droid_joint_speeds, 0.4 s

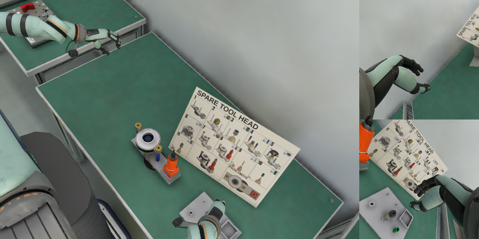R joints -6 58 -17 109 46 -39 31, 404 -363 172, 21 5 -98, 96 20 21, 22, tips 13 22 105, 20 56 106, 5 57 106. L joints 16 72 -29 119 38 -38 63, 478 287 321, 40 -20 -89, -88 19 -43, 34, tips 13 -16 105, 20 -62 106, 5 -62 105. Torso joints 430. Base. Camera 88 -429 1080, 42 36 -83, 75 -65 10

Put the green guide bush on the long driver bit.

[0.17, -0.15, -0.16, -0.59, 0.08, -0.11, 0.05, 0.73, 0.000, 0.000, 0.000, 0.000, 0.000, 0.000, 0.000, 0.000, 0.000, 0.00, 0.00, 0.00, 0.00, 0.00, 0.00, 0.00, 0.58, 0.000, 0.000, 0.000, 0.000, 0.000, 0.000, 0.000, 0.000, 0.000, 0.000, 0.000, 0.000, 0.000]
